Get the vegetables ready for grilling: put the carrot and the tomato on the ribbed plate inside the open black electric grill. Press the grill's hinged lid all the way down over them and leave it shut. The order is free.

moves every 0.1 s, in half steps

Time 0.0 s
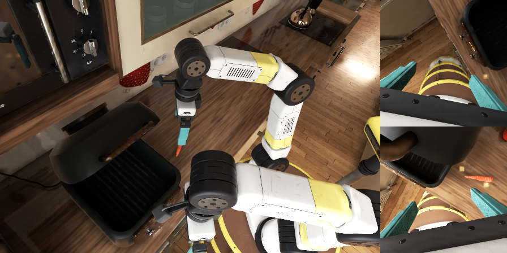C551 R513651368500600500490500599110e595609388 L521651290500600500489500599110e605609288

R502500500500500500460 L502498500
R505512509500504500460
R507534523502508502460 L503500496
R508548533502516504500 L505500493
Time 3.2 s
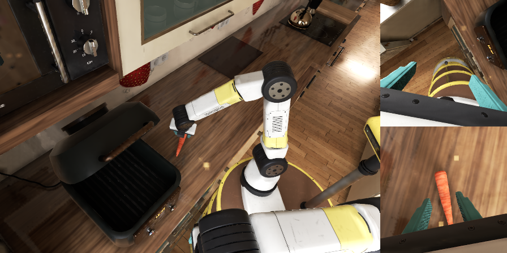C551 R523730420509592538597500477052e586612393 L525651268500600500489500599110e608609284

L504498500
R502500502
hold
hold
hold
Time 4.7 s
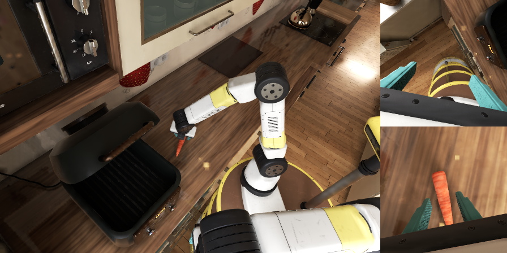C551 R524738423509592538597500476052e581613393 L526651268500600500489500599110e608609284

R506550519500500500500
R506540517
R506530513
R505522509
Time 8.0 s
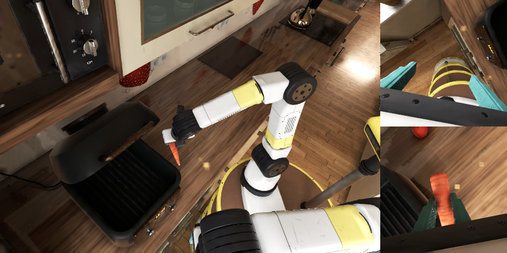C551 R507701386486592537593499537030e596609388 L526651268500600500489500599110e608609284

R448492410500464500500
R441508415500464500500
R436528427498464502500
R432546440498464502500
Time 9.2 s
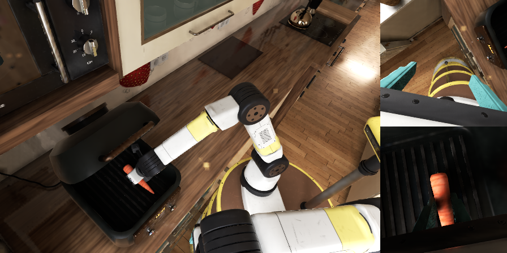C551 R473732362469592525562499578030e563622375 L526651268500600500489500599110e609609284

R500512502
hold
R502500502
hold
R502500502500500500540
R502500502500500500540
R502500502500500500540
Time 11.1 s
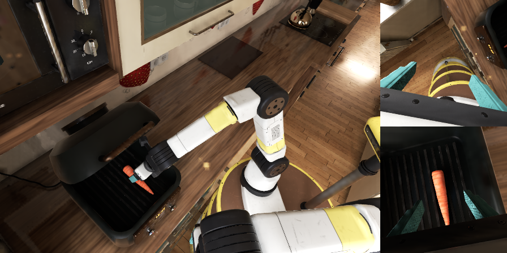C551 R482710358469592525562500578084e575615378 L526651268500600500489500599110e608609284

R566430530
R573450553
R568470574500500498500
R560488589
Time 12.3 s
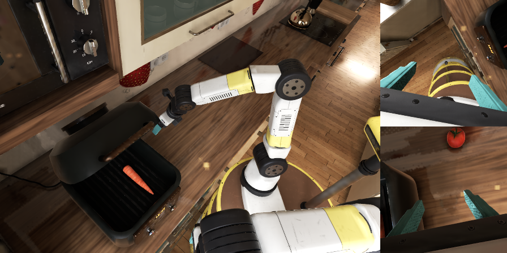C551 R496710416472593522562499578084e596609394 L526651268500600500489500599110e608609284

R461530594498500500500
R459530592498500498500
R459532592
R457534588e434532535
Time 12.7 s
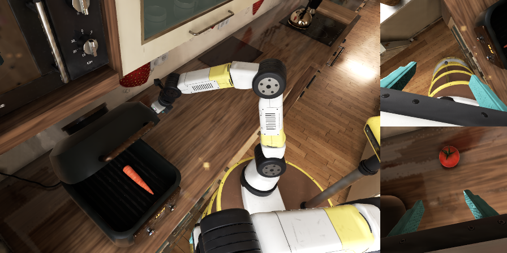C551 R486718437474594521562500578084e582614399 L526651268500600500489500599110e608609284

R454532586500500500500
R454534586
R456536580500500500500
R460538569
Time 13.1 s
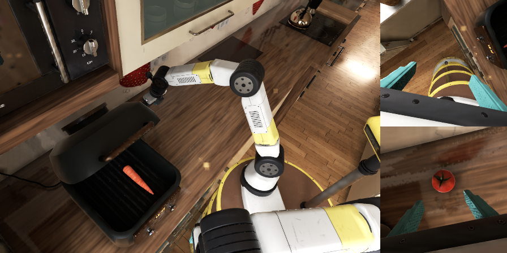C551 R476726455475595520562499578084e568624408 L526651268500600500489500599110e608609284

R471530546
R485520524
R495508509
hold
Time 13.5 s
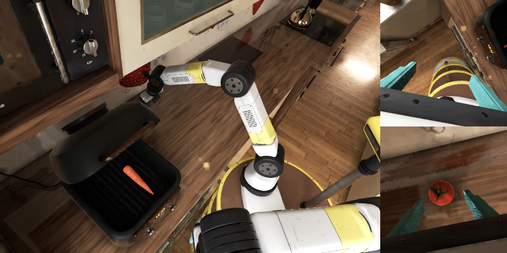C551 R473730461475594521562500579084e562629412 L526651268500600500489500599110e608609284

R502498498
hold
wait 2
R498514500
R494534501
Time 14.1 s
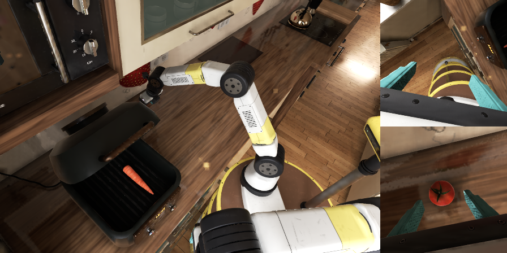C551 R472733461474594521562500579084e562629412 L526651268500600500489500599110e608609284

R490550503498500500500
R489554507
R489548507
R491540507
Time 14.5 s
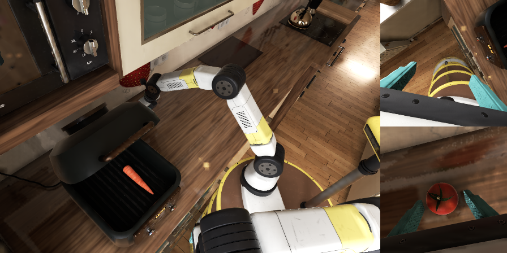C551 R469744462475595520562500579084e556635415 L526651268500600500489500599110e608609284

R495530507
R497522504
R498508502
hold
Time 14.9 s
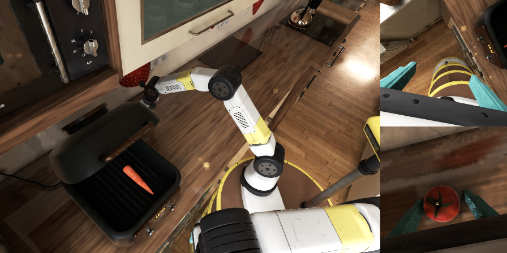C551 R468749463474595520562500579084e553638416 L526651268500600500489500599110e608609284

hold
hold
hold
R502498498500500500473
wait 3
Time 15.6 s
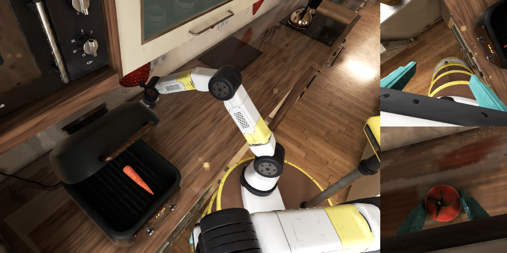C551 R468749463474595520562500579064e553638416 L526651268500600500489500599110e608609284

hold
hold
hold
hold
R507476493
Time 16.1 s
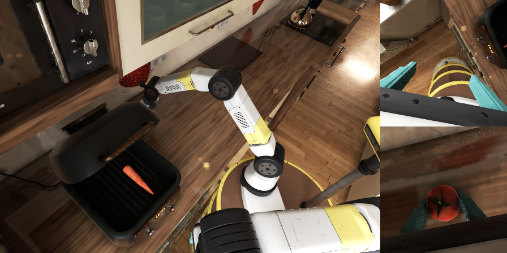C551 R468749463474595520562500579060e553638416 L526651268500600500489500599110e608609284

R514454482
R526436463
R537432443
R546434430
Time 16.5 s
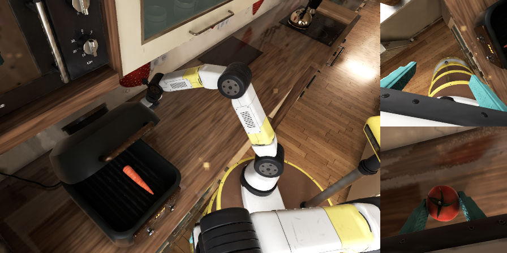C551 R473737455474594520562500579060e561629410 L526651268500600500489500599110e608609284

R549440423
R551444421
R548448417
R548450415
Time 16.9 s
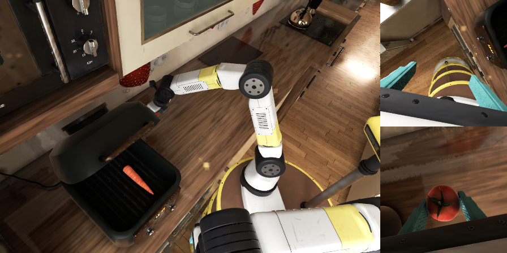C551 R483724438474594520562500579060e575618401 L526651268500600500489500599110e608609284

R546454416
R546456414
R543458412
R541460410
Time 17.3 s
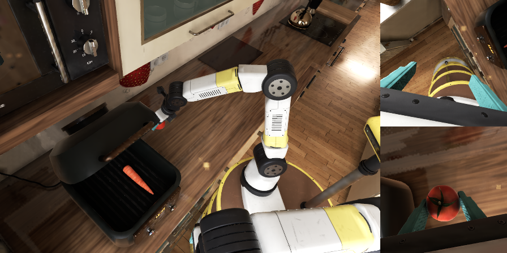C551 R493715419474594520562500579060e590611395 L526651268500600500489500599110e608609284

R541462408
R537464407
R532466405
R524468402
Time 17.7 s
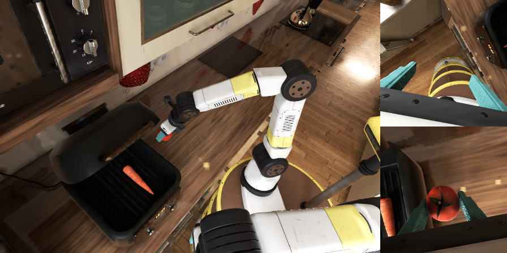C551 R501707398474594520562500578060e600608393 L526651268500600500489500599110e608609284

R516472399500500500500
R503478397
R491486396
R473498401
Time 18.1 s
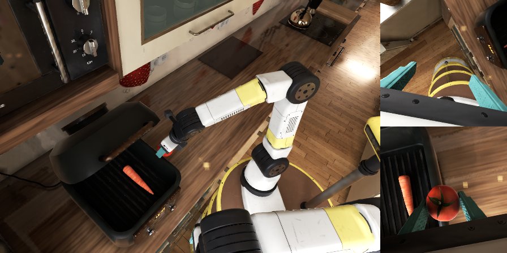C551 R501702375474594521562500578060e598608389 L526651268500600500489500599110e608609284

R458508406500500500500
R447518414
R440526421
R434534428
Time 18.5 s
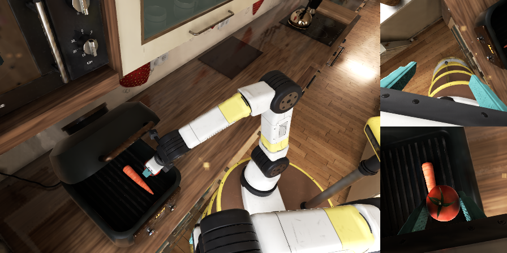C551 R490706356475595521562499578060e581612379 L526651268500600500489500599110e608609284

R432540436
R431546444
R431552450e418550460
R436558456
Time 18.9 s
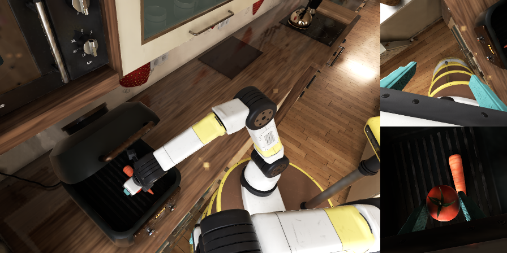C551 R474717342475595521562499578060e563622369 L526651268500600500489500599110e609609284

R443562465
R459556477
R474546489
R488532498
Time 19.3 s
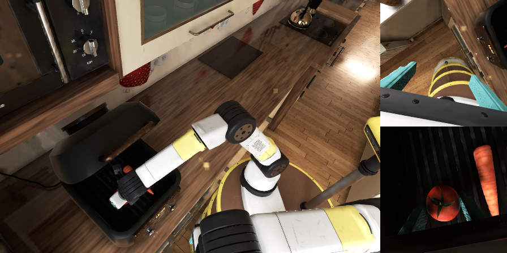C551 R464730336475594521562499578060e553631363 L526651268500600500489500599110e609609284

R496520500
R500510502
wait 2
R502500502500500500519
hold
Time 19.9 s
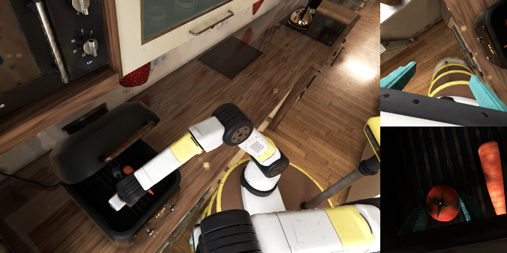C551 R463733336474594521562500578060e551632362 L526651268500600500489500599110e608609284

hold
hold
hold
hold
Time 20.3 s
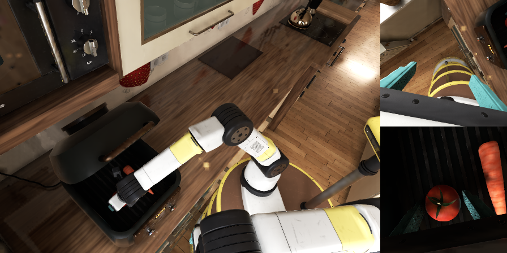C551 R463733336474594521562500578079e551632362 L526651268500600500489500599110e608609284

hold
hold
R506484499
R513462494
R525436489
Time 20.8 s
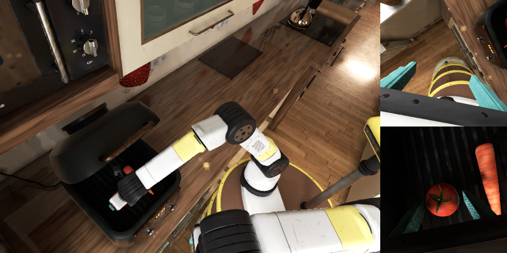C551 R465727335474594521562500578079e553630362 L526651268500600500489500599110e609609284

R534416484500498500500
R540410483506492499500
R541416487514482498500
R537424491518474500500
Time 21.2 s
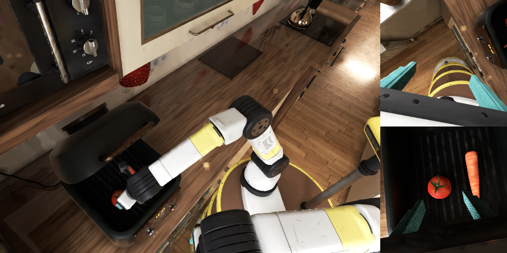C551 R473708331472593524554494584079e562623363 L526651268500600500489500599110e608609284

R535432494520472499500
R534438496522470497500
R533440494522470497500
R533438494522470499500
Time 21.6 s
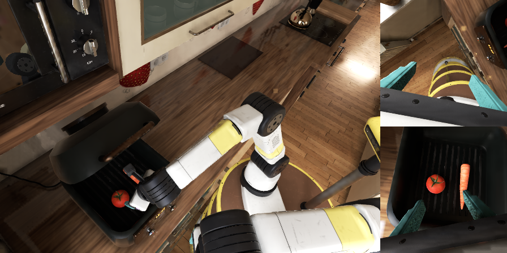C551 R481695330467589532533480592079e570619363 L526651268500600500489500599110e608609284

R534438496522472499500
R534440496522472499500
R534440496520470499500
R534438496520470499500
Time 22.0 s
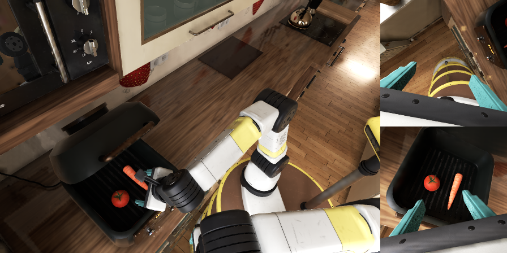C551 R488681328459583537511464593079e578615364 L526651268500600500489500599110e608609284

R532436498522470499500
R530436498522470497500
R526436501522472497500
R525436503520472499500
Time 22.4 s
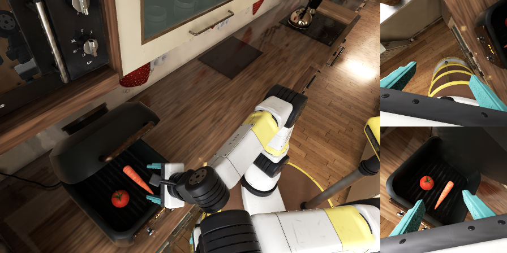C551 R494667328451577540490449586079e584612367 L526651268500600500489500599110e608609284

R523434505520470499500
R519432506522470499500
R513432508522470499500
R505432511520470499500
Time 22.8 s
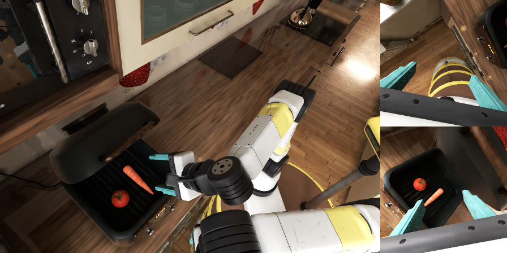C551 R497652329442571539470437572079e591610370 L526651268500600500489500599110e608609284

R500430516520472499500
R491432521522472499500
R483434524520470499500
R475436527520472499500
